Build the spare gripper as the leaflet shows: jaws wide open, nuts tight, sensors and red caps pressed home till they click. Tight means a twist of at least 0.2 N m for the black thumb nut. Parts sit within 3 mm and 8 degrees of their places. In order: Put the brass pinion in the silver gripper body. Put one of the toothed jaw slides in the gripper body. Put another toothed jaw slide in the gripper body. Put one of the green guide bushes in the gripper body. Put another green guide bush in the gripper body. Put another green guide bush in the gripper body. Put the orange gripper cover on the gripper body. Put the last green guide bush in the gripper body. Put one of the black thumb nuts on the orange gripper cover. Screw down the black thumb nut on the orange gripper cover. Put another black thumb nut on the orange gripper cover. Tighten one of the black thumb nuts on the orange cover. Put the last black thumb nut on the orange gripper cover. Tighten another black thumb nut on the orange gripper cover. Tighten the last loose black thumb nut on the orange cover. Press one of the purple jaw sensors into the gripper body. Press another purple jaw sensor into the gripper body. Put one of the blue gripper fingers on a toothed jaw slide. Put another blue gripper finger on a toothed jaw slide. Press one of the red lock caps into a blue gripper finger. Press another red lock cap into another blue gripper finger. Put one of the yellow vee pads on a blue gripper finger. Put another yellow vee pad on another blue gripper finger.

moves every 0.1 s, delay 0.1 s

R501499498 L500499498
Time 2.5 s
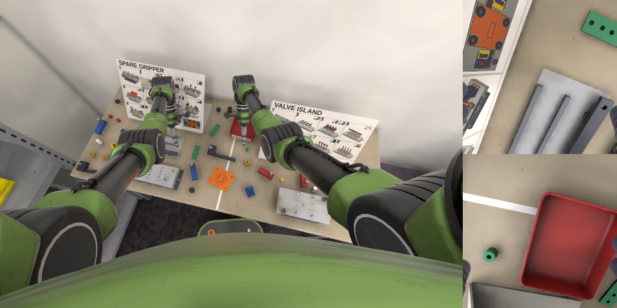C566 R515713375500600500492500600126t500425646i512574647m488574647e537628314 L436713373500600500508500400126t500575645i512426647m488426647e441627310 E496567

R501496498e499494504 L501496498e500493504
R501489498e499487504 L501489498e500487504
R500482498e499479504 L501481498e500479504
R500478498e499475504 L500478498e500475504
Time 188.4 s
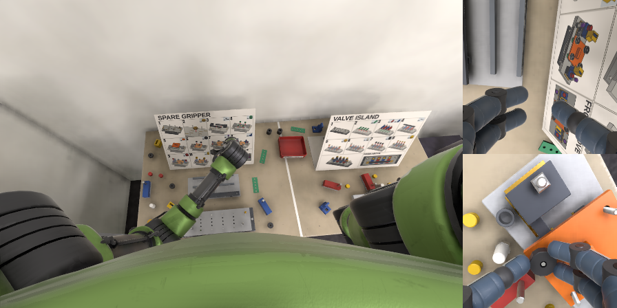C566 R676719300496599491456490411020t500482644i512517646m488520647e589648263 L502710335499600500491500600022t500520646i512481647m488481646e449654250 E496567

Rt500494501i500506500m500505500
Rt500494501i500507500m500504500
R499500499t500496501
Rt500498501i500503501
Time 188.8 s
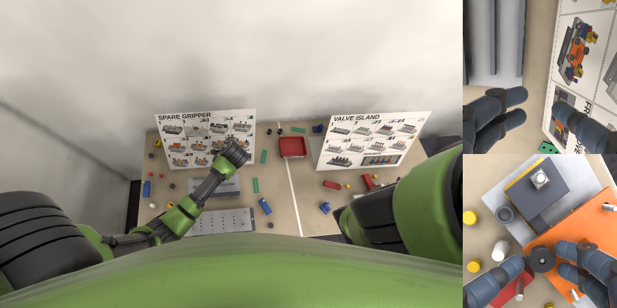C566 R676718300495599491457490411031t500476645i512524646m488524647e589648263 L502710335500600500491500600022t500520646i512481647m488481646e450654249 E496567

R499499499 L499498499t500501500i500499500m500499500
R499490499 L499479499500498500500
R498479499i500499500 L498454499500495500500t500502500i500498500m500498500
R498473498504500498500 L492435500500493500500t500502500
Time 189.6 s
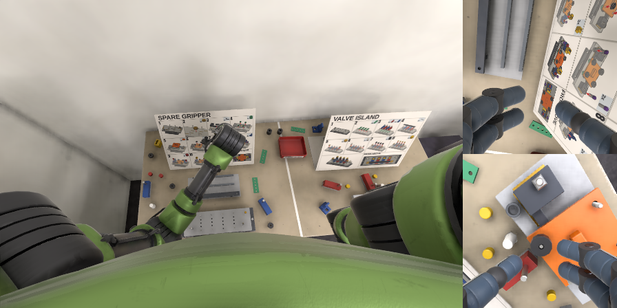C566 R675709299500600499456499410032t500475645i512524647m488524647e584649261 L494684336500600501480499598028t500523646i512478647m488478647e450654251 E496567

L423489511499491500500t500502500i500498500m500498500
L421496511500491501500
L420499511500491501500t500502500i500498500m500498500
R499499499 L420500511500492501500t500502500i500498500m500498500
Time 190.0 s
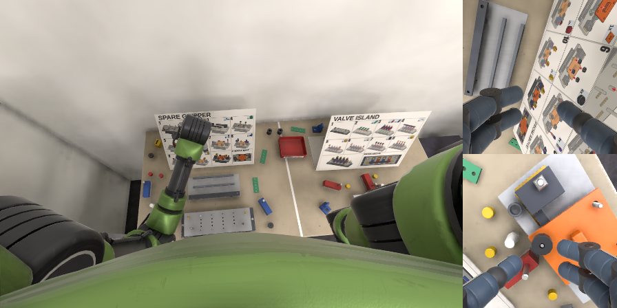C566 R676709299500600500456500410032t500475645i512524647m488524647e584649261 L468680340500600500469500595032t500525646i512476647m488476647e447654247 E496567

L420500511501491501500i500498500m500498500
L420500511501491501500t500502500i500498500m500498500
L420500512501491501500t500502500i500498500m500498500
L419500512500488501500i500498500m500498500
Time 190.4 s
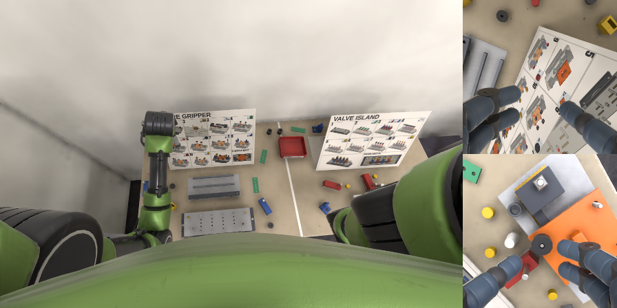C566 R676709300500600500456500410032t500475645i512524647m488524647e585649261 L441680344501600500459500591036t500527646i512474647m488474647e446654247 E496567

L419501512500485501500
L422509511500483501500
L427521510500483501500
L443541508500487501500
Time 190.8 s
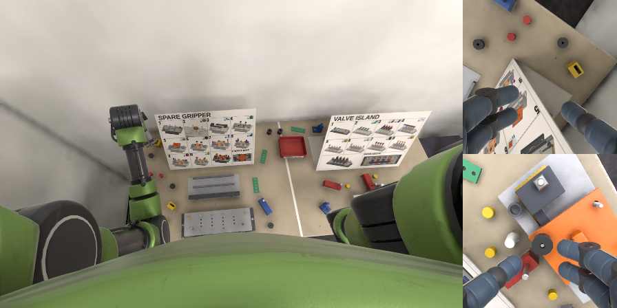C566 R676709299500600500456500410032t500475645i512524647m488524647e585649261 L413682348501600500444501583039t500529646i512472647m488472647e444654254 E496567

L461559505501491501500
L480572501
L492577499
L498573499
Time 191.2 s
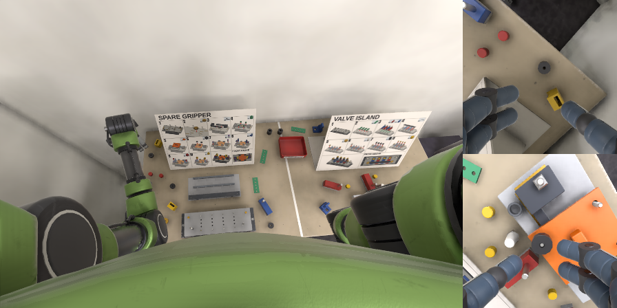C566 R676709299500600500456500410032t500475645i512524647m488524647e585649261 L401702350501600500436501577039t500529646i512472647m488472647e442653257 E496567

L500565499
L500545499
hold
hold
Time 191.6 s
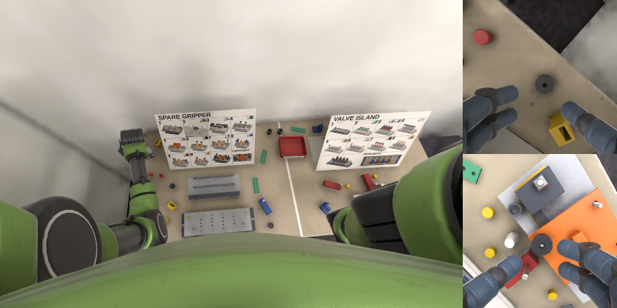C566 R676709299500600500456500410032t500475645i512524647m488524647e585649261 L400722350500600500436500576039t500529646i512472647m488472647e441653257 E496567

hold
hold
L500500499
hold
R499500499 L499501499
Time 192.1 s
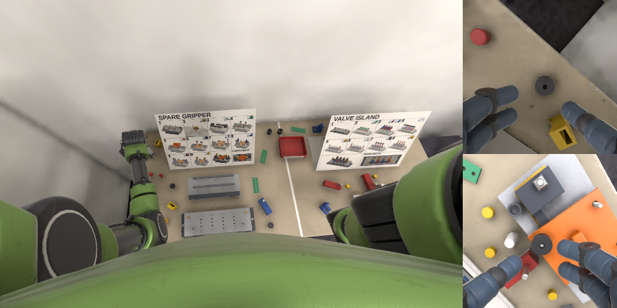C566 R676709299500600500456500410032t500475645i512524647m488524647e585649261 L400723350500600500436500577039t500529646i512472647m488472647e441653257 E496567

R499501499
hold
hold
L499500499
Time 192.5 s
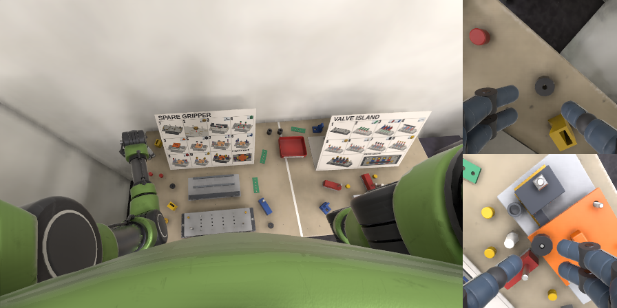C566 R676710299500600500456500410032t500475645i512524647m488524647e585649261 L400724350500600500436500577039t500529646i512472647m488472647e441653257 E496567

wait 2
L496510502
L494520504499500500500
L495529504
L497531502
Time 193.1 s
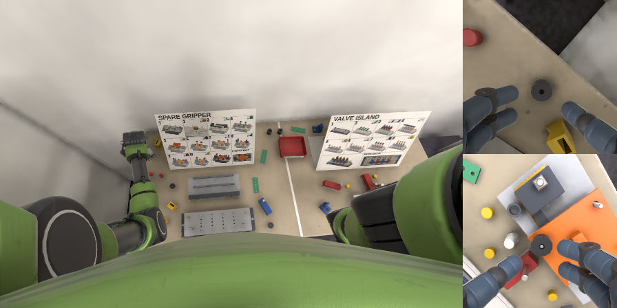C566 R676710299500600500456500410032t500475645i512524647m488524647e585649261 L399728352500600500436500577039t500529646i512472647m488472647e440653259 E496567

L499526500
L499517499
L499509498
L500504499
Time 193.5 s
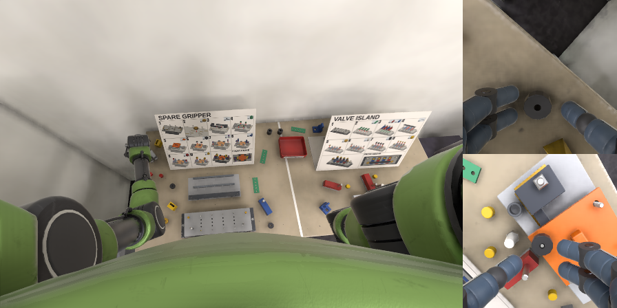C566 R676710299500600500456500410032t500475645i512524647m488524647e585649260 L399736352500600499436501576039t500529646i512472647m488472647e439652262 E496567

L500502499
hold
hold
Lt500495500i500505500m500504500
Lm500505500
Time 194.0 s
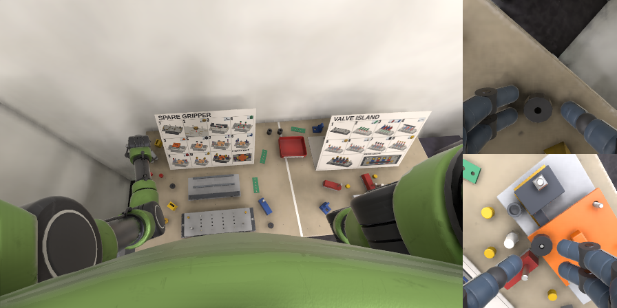C566 R676710299500600500456500410032t500475645i512524647m488524647e585649261 L399737352500600499436500576039t500528646i512472647m488472647e439652263 E496567

Lt500494500i500506500m500505500
Lt500494500i500506500m500505500
Lt500494500i500506500m500505500
Lt500494500i500506500m500505500
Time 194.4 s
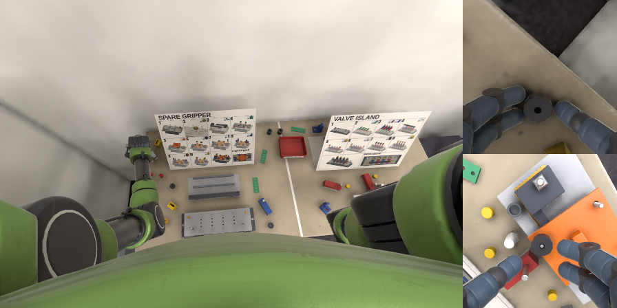C566 R676710299500600500456500410032t500475645i512524647m488524647e585649261 L399737352500600499436500576026t500522646i512479647m488478647e439652263 E496567

L499500499t500494500i500506500m500505500
Lt500494500i500506500m500505500
R498499502500498499500 L499498499t500500499i500501500m500505500
R488498514496486495500 L499487499500499500500t500498499i500503499m500501500
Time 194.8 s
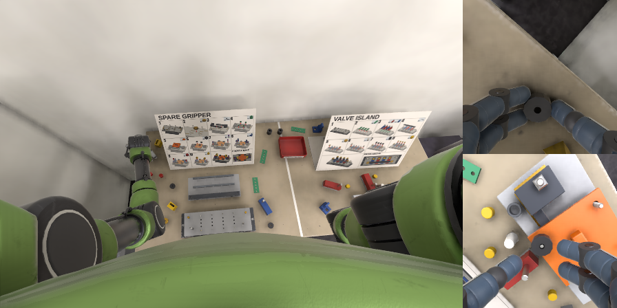C566 R676710299500600500456500410032t500475645i512524647m488524647e585649261 L399737352500600499436500576017t500517646i512483648m488483647e439652263 E496567

R477496529491471489500t500499500 L499476499500495500500t500491497i500508497m500505498
R467493539488461485500 L499471499500482500500t500484494i500512495m500509496
R462492543488457484500 L499473499500467499500t500481492i500515494m500513495
R459491543489456485500 L499475500500457500500i500516494
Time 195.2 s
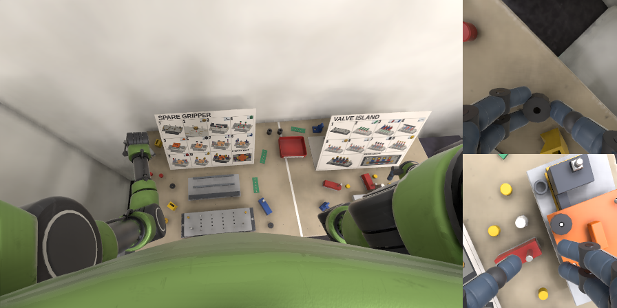C566 R668708309515599492488493401033t500474645i512524647m488524647e580651262 L399730352500600499427500568014t500516645i512483647m488485646e440653261 E496567

R456491542490455486500i500501500m500501500 L499476500501453500500
R452491540491454487500 L499476499502452501500m500510496
R448493538491454488500 L499477498504452501500i500517493
R444494535492454489500 L500477497508453501500
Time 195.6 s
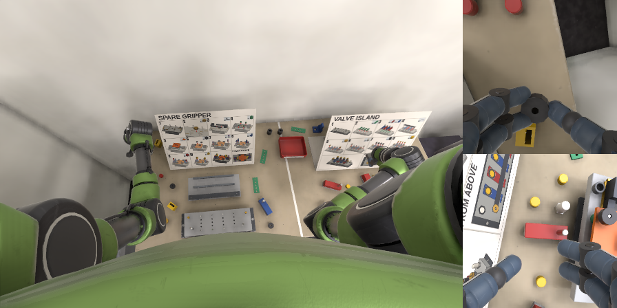C566 R651705326539592495545476414034t500474645i512525647m488525647e568653261 L399720351500600502401500511012t500514645i512483647m488488645e440652266 E496567

R441494532492454490500 L500478496512454502500
R437494527492454491500 L500479495516455501500
R433495523492453492500 L500480493519456501500
R430497518493453493500 L501481491522458499500m500507497
